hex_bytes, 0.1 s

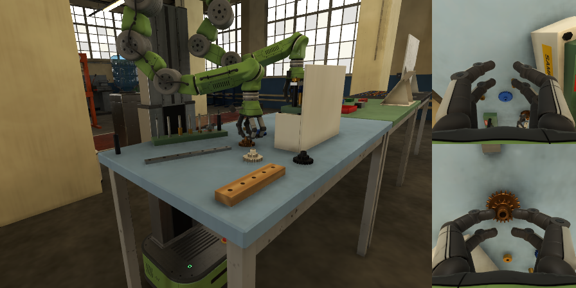R 128 234 899, 0 100 0, -41 0 91, 24, tips 18 -20 130, 18 20 130, -18 20 130, -18 -20 130. L 373 113 1150, 0 100 0, 39 0 -92, 30, tips 18 23 147, 18 -23 147, -18 -23 147, -18 23 147. Base. Camera 1118, -1 27 96, 100 3 0

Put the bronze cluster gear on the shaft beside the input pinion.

7F57FE80B800800800CE4800800800800800800800800800800800800800800800800800800C36800800800800800800800800800800800800800800800
